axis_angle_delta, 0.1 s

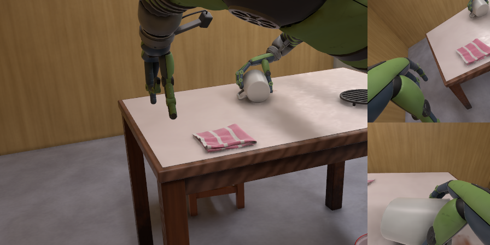R 667 -602 43, -3 55 -84, 91 36 21, 98, tips 15 -20 143, 23 93 144, 6 93 144. L 605 184 212, 0 0 -100, -77 64 0, 74, tips 15 21 143, 15 -103 143, 6 -33 81. Camera 176 857 452, 46 -82 -33, -88 -47 -7

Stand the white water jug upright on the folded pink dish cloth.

right position: 0.0 0.0 0.0; gripper: 8.7; thumb: -0.1 0.0 0.0; index: 0.0 -0.1 0.0; middle: 0.0 -0.1 0.0
left position: 0.0 0.0 0.0; gripper: 7.4; thumb: 0.0 0.0 0.0; index: 0.0 0.0 0.0; middle: 0.0 0.0 0.0
